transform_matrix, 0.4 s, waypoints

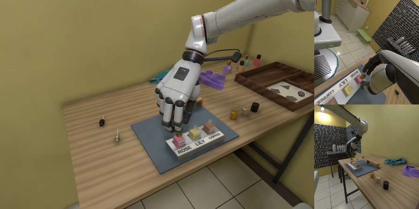R 490 98 117, -1 0 -100, -44 90 0, 32, tips 21 40 177, 33 93 178, 9 94 178, -14 57 94, -30 55 85. Camera 112 348 513, 75 -33 -58, -42 -91 -3
matrix: -0.896 -0.444 -0.006 0.490 -0.444 0.896 -0.003 0.098 0.007 0.000 -1.000 0.117; gripper: 0.032; thumb: 0.021 0.040 0.177; index: 0.033 0.093 0.178; middle: 0.009 0.094 0.178; ring: -0.014 0.057 0.094; little: -0.030 0.055 0.085

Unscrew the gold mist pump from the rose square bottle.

matrix: -0.999 0.032 0.001 0.485 0.032 0.999 -0.001 0.104 -0.001 -0.001 -1.000 0.116; gripper: 0.031; index: 0.034 0.092 0.178; middle: 0.009 0.093 0.178; little: -0.031 0.056 0.085
